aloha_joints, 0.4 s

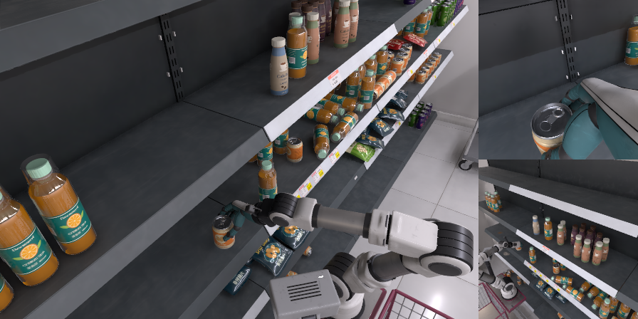R joints 6 -39 27 131 3 30 75, 587 102 108, 43 56 -71, 80 -60 1, 58, tips 15 9 124, 21 83 125, 4 83 125, -13 78 121. Camera 45 597 916, 54 -59 -60, -78 -62 -9
[0.106, -0.674, 0.469, 2.278, 0.056, 0.530, 1.300, 0.61, 0.015, 0.009, 0.124, 0.021, 0.083, 0.125, 0.004, 0.083, 0.125, -0.013, 0.078, 0.121]

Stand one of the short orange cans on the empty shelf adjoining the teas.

[0.189, -0.549, 0.638, 2.269, 0.053, 0.382, 1.346, 0.46, 0.016, 0.046, 0.116, 0.020, 0.061, 0.122, 0.004, 0.069, 0.122, -0.012, 0.074, 0.121]
